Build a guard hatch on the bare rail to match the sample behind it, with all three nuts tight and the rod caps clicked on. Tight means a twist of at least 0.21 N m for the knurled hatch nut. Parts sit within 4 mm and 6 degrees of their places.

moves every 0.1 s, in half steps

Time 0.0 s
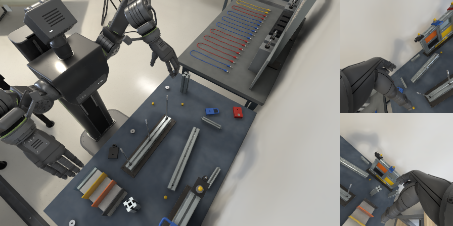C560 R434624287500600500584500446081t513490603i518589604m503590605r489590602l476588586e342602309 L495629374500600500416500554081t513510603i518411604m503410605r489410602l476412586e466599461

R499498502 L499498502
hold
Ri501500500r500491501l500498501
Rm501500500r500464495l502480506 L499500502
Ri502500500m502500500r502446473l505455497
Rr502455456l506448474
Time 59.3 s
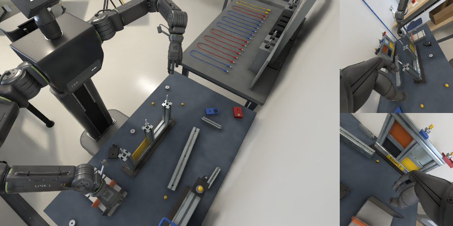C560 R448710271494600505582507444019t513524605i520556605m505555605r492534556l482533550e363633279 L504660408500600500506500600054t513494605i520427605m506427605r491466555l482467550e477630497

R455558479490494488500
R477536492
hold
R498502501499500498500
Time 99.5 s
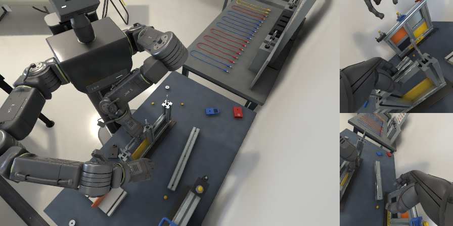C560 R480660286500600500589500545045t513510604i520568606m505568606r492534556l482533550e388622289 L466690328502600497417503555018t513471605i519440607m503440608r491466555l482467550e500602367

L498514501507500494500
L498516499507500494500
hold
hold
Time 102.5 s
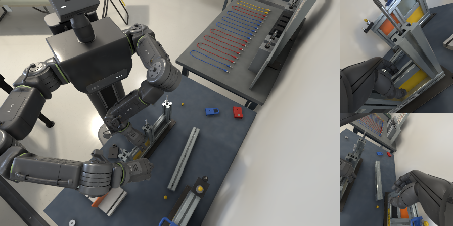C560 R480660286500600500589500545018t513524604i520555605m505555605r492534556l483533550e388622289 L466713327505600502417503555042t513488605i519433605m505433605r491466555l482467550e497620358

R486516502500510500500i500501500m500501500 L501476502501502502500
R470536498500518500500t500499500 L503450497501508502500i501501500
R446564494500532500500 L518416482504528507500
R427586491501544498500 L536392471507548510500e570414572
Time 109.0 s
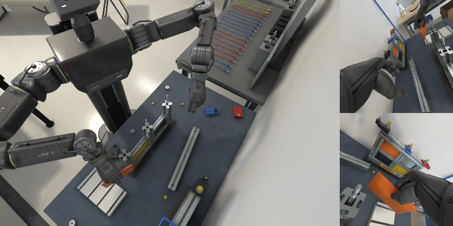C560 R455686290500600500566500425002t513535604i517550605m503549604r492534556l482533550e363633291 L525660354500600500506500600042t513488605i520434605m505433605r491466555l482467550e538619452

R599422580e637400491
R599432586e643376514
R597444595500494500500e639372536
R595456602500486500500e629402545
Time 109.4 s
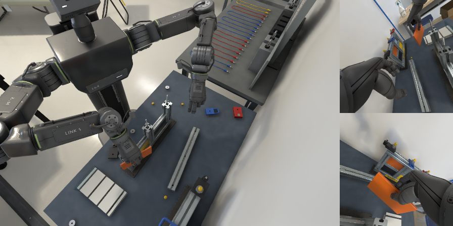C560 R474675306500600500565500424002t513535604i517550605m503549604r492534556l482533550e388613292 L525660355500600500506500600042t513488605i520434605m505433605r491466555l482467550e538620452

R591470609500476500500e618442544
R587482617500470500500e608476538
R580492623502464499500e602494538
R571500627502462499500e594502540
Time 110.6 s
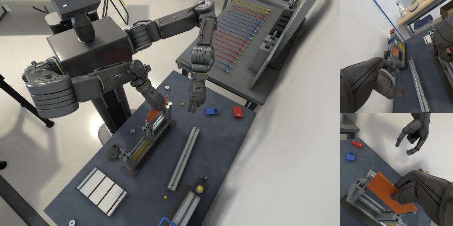C560 R489673361500600500583500445002t513535604i517550605m503549604r492534556l482533550e429597317 L525660355500600500506500600042t513488605i520434605m505433605r491466555l482467550e538619451

hold
hold
hold
hold
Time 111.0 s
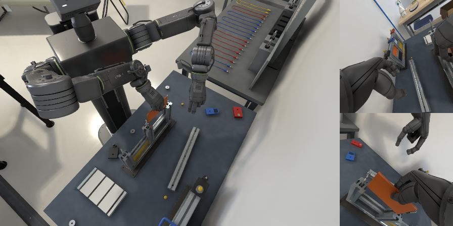C560 R489674361500600501583501445002t513535604i517550605m503549604r492534556l482533550e429597317 L525660355500600500506500600042t513488605i520434605m505433605r491466555l482467550e538619452

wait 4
R496498501
hold
hold
hold
R493500498502494493500
R491502498504488486500
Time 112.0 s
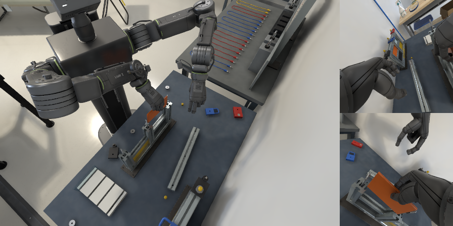C560 R489674361501600501584500446002t513535604i517550605m503549604r492534556l482533550e429597317 L526660355500600500506500600042t513488605i520434605m505433605r491466555l482467550e538619452

R489502497506488484500
R489502499505490488500
R493500498502494493500
R496502499501496496500
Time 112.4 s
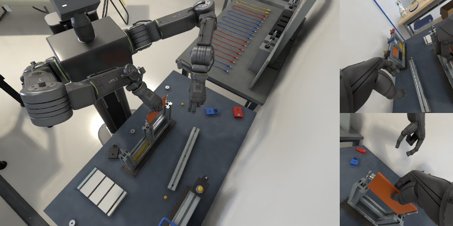C560 R488674360508600504587495451002t513535604i517550605m503549604r492534556l482533550e426599313 L525660355500600500506500600042t513488605i520434605m505433605r491466555l482467550e538619452

R498510501
R496516501
R495514497
R495508495498500501500
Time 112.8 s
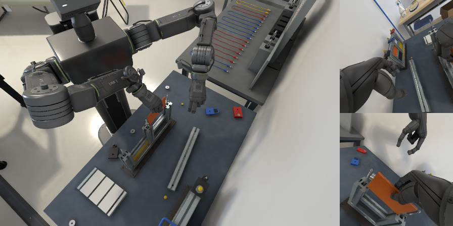C560 R488677360509599504588494452002t513535604i517550605m503549604r492534556l482533550e426601312 L526660355500600500506500600042t513488605i520434605m505433605r491466555l482467550e538619452

R496506499497500503500
R499508504493500504500
R502508508491500505500
R502506508491500505500
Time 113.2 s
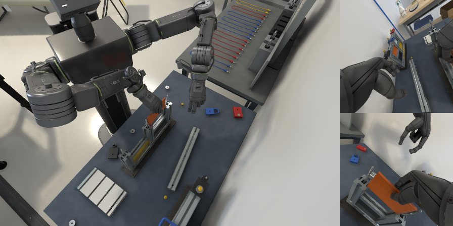C560 R488678360507600501588494452002t513535604i517550605m503549604r492534556l482533550e428601314 L525660355500600500506500600042t513488605i520434605m505433605r491466555l482467550e538619452

R499504504
hold
hold
hold
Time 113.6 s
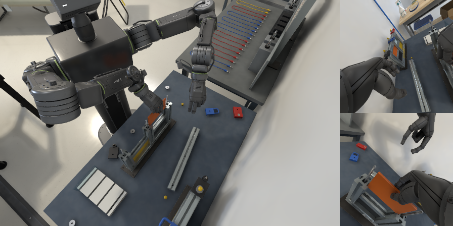C560 R488679361506600499588494452002t513535604i517550605m503549604r492534556l482533550e430600315 L525660355500600500506500600042t513488605i520434605m505433605r491466555l482467550e538619452

hold
hold
R498514501e507520494
R498532501e514548484
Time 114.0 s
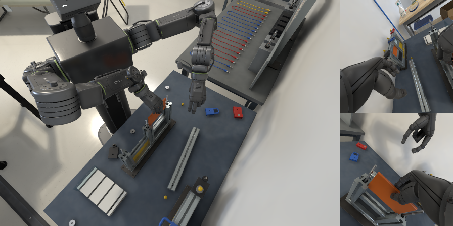C560 R488680361506600499588494452002t513535604i517550605m503549604r492534556l482533550e430601315 L525660355500600500506500600042t513488605i520434605m505433605r491466555l482467550e538619452

R498554501e520580476
R498566501e520586476
R496564501e518586482
R496550501e510574485
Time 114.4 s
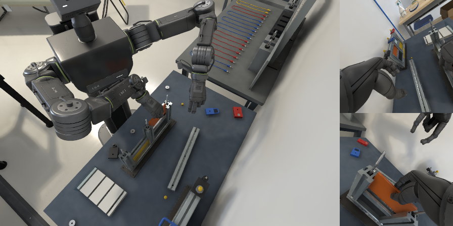C560 R488692361505600499588495452002t513535604i517550605m503549604r492534556l482533550e433615311 L526660355500600500506500600042t513488605i520434605m505433605r491466555l482467550e538619452

R496534501e505552488
R496522501
hold
hold
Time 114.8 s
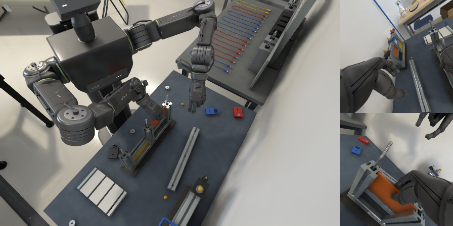C560 R488696361506600499588494452002t513535604i517550605m503549604r492534556l482533550e434622310 L525660355500600500506500600042t513488605i520434605m505433605r491466555l482467550e538619452

R498500501
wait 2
Rt500502499i500498499m500498499
Rt500499500i500499500m500500501
Ri500501500m500501500
Rt500499500i500502500m500502500
Rt500498500i500503500m500503500
Rt500497500i500503500m500503500
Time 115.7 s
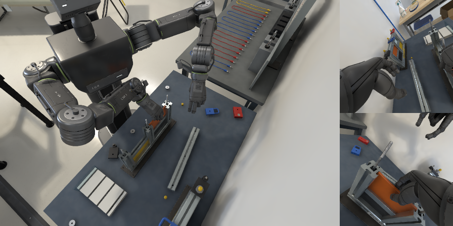C560 R488696361506600499588494452006t513533604i518552605m503551604r492534556l482533550e434623310 L525660355500600500506500600042t513488605i520434605m505433605r491466555l482467550e538619452

Rt500491500i501505500m500505500
Rm501504501
Rt500493500i502502500m502503501
hold
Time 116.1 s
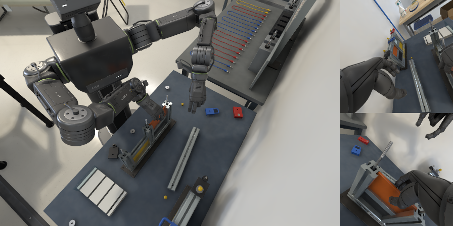C560 R488696361506600499588494452019t513524604i519556605m504555605r492534556l482533550e434623310 L525660355500600500506500600042t513488605i520434605m505433605r491466555l482467550e538619452

R496486501i501500501e499484504
R496466501e493452506
R495432497e483410515
R490400493499498498500e462386513
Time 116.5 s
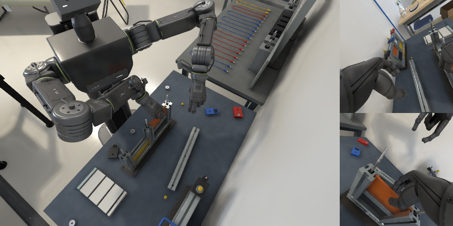C560 R488690360506600499588494452021t513523604i520556606m505556605r492534556l482533550e433615311 L526660355500600500506500600042t513488605i520434605m505433605r491466555l482467550e538619452

R478380479499492498500e430390495
R461374463499486498500e396410471
R441388440498478499500e363438449
R425408417498470499500e333476431
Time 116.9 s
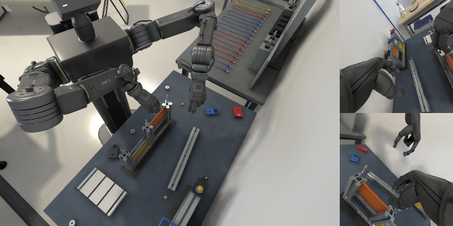C560 R482669355507600498591493459021t513523604i520556606m505556605r492534556l482533550e417598307 L525660355500600500506500600042t513488605i520434605m505433605r491466555l482467550e538619452

R414434402499464502500e310512424
R407458391502460506500e298534438
R402480388501460510500
R400496387501462512500
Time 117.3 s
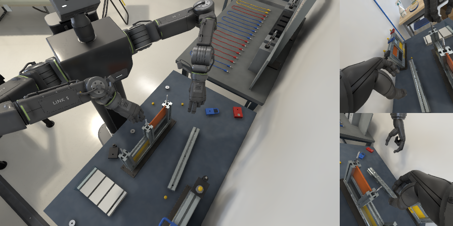C560 R467660336505600500598495482021t513523604i520556606m505556605r492534556l482533550e382601296 L525660355500600500506500600042t513488605i520434605m505433605r491466555l482467550e538620452

R399514391501468512500
R397530394501476512500
R396550403501488510500
R395564409498498509500e382576531
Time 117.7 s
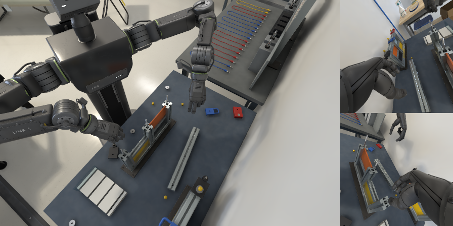C560 R449664317499600501600501498021t513523604i520556606m505556605r492534556l482533550e353615296 L525660355500600500506500600042t513488605i520434605m505433605r491466555l482467550e538620452

R395578422498510509500e393572540
R396588432500520506500e402570550
R398598441499530502500
R400606449498536501500
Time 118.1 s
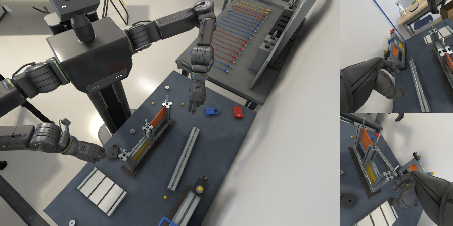C560 R431679303497600501599503487021t513523604i520556606m505556605r492534556l482533550e334629305 L525660355500600500506500600042t513488605i520434605m505433605r491466555l482467550e538620452

R404612454498542501500
R406618460498544499500
R412620467498546499500
R420622473498544499500e466516543
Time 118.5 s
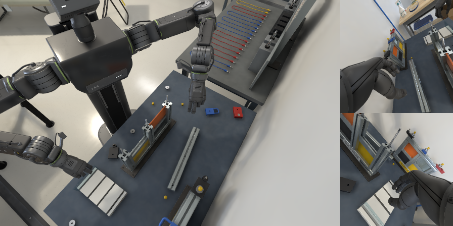C560 R414699295499600501592501462021t513523604i520556606m505556605r492534556l482533550e322639318 L525660355500600500506500600042t513488605i520434605m505433605r491466555l482467550e538620452

R434610479498536499500e484500517
R453592488498524499500e500494500
R474562495498514501500
R487532499
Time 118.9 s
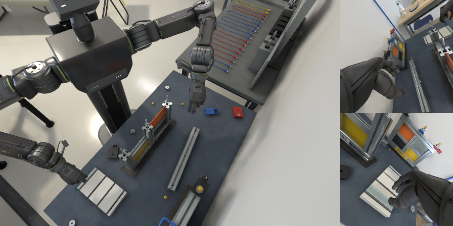C560 R406716292500600500584500446021t513523604i520556606m505556605r492534556l482533550e320639320 L525660354500600500506500600042t513488605i520434605m505433605r491466555l482467550e538619451

hold
hold
hold
hold
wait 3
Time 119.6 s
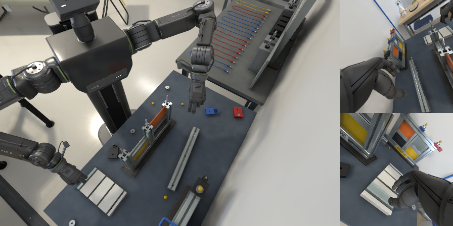C560 R405718292500600500584500445021t513523604i520556606m505556605r492534556l482533550e320639319 L525660355500600500506500600042t513488605i520434605m505433605r491466555l482467550e538619452

hold
R501498504
hold
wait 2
R501510502
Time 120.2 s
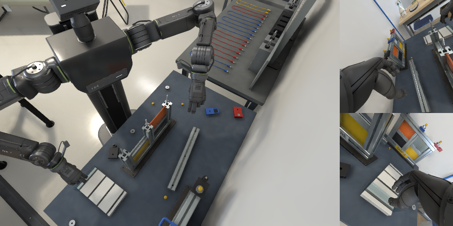C560 R405718292500600500584500445021t513523604i520556606m505556605r492534556l482533550e321639319 L525660355500600500506500600042t513488605i520434605m505433605r491466555l482467550e538619452

R501522502
R501532504
R501536502
R501536502
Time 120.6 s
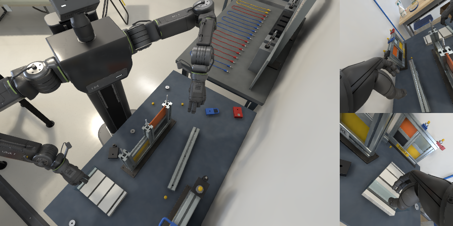C560 R405723293500600500584500445021t513523604i520556606m505556605r492534556l482533550e323640316 L525660354500600500506500600042t513488605i520434605m505433605r491466555l482467550e538619452

R501534502
R501522502498500499500
hold
R499502502
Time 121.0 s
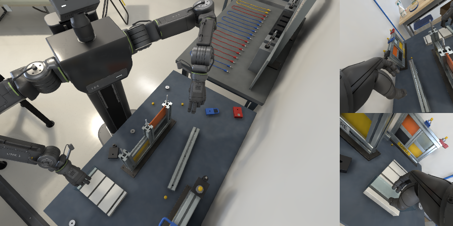C560 R406728292500600499584500445021t513523604i520556606m505556605r492534556l482533550e325640314 L525660354500600500506500600042t513488605i520434605m505433605r491466555l482467550e538619452

hold
hold
Rt500502501i499498500m499498500
Rt499502501
Ri499497500m499497500
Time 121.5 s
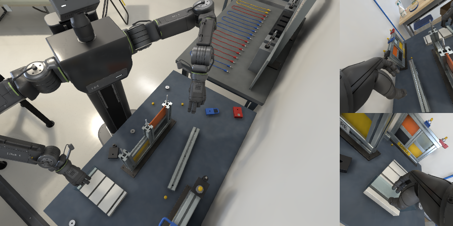C560 R406728293500600499584499445019t513524605i519555606m504554605r492534556l482533550e325641314 L525660355500600500506500600042t513488605i520434605m505433605r491466555l482467550e538619452

Rt500504500i499497499m499497499
Rt501505499i500497499m499497499
Rt501505499i500497499m500497499
Rt501505500
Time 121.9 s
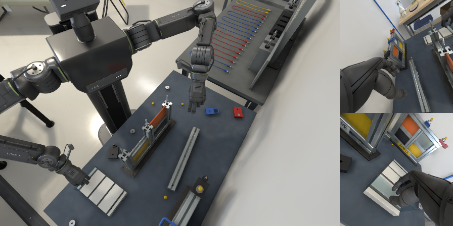C560 R406728293500600499584499445011t513528604i518552605m503551604r492534556l482533550e325641314 L525660355500600500506500600042t513488605i520434605m505433605r491466555l482467550e538619452

Rt500504500i500498500m500497500
Rt500504500i500498500m500497500
Rt501506499m500497499
Rt501507498i499497499m500497498
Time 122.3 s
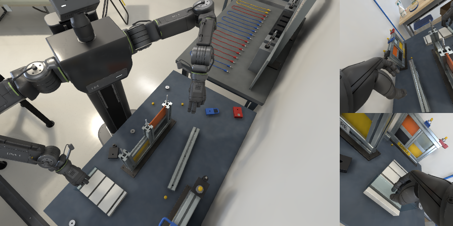C560 R406728293500600499584499445004t513533604i518549605m503549604r492534556l482533550e325641314 L525660355500600500506500600042t513488605i520434605m505433605r491466555l482467550e538619452

Rt501507498m500496498
Rt500508497i499497499
R501496502
R501482502t500508497
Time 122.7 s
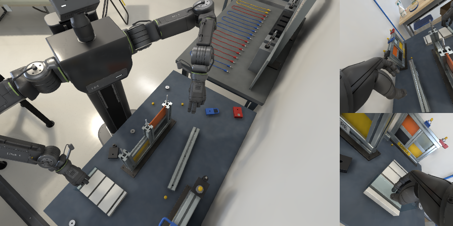C560 R406728293500600499584499445003t513534604i518549605m503549604r492534556l482533550e325641314 L525660354500600500506500600042t513488605i520434605m505433605r491466555l482467550e538619452

R500464500t500508497
R500448500
R502436499500502500500
R513414496
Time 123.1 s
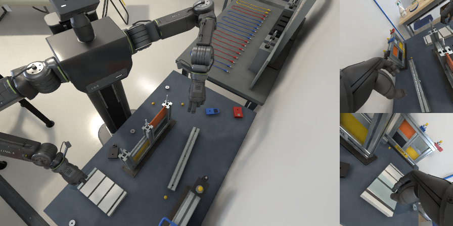C560 R406718292500600499583499445002t513534604i517549605m503548604r492534556l482533550e322639318 L525660355500600500506500600042t513488605i520434605m505433605r491466555l482467550e538619452

R526390495500502500500
R542372492500502500500
R554366493500504500500
R567364496
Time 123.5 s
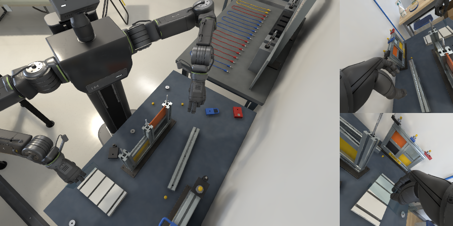C560 R414695290500600499582499443002t513534604i517550605m503548604r492534556l482533550e321638318 L525660355500600500506500600042t513488605i520434605m505433605r491466555l482467550e538619452

R573366502
R578370511
R583376522
R587384542500496500500e589446431
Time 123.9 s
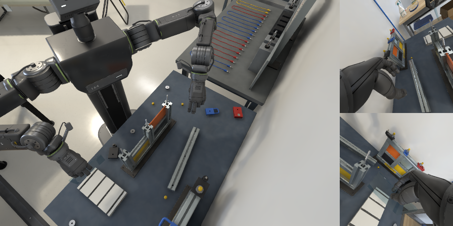C560 R429672293500600499582500443002t513534604i517550605m503548604r492534556l482533550e331633307 L525660354500600500506500600042t513488605i520434605m505433605r491466555l482467550e538619451

R588394561500492500500e595436438
R586408584500488500500e601430447
R584424601500486500500e608428455
R582440614501484498500e613410472
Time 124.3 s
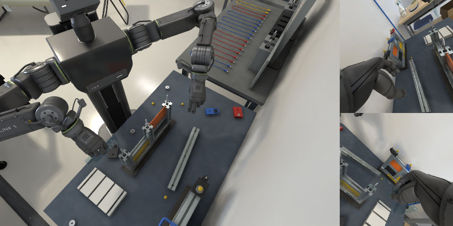C560 R444656308500600499586500449002t513534604i517550605m503548604r492534556l482533550e350621297 L525660355500600500506500600042t513488605i520434605m505433605r491466555l482467550e538619452

R581454618501484498500e619402487
R578470609e617398502
R575486591500498500500e621416510
R566512558502506499500e605442512
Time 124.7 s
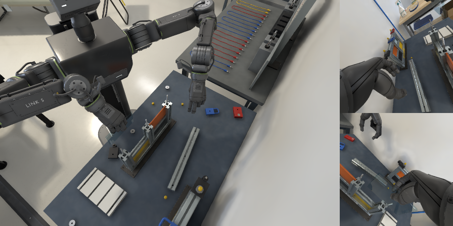C560 R459651326500600499588500453002t513534604i517550605m503548604r492534556l482533550e371603296 L525660355500600500506500600042t513488605i520434605m505433605r491466555l482467550e538619452

R556540530502512499500e588464511
R538576504501514498500e571496501
R525600493499512498500e561526489
R510600493499508498500e547542483
